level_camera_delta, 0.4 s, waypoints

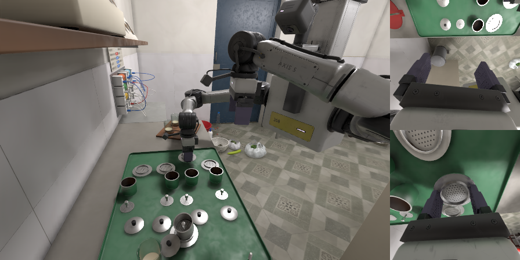R -25 469 715, 0 100 0, -16 0 99, 59. L 130 176 489, 0 100 0, 4 0 100, 94. Base. Camera 1329, 1 43 90, 100 -2 0

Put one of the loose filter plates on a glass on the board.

R470455633500500500491 L500500500
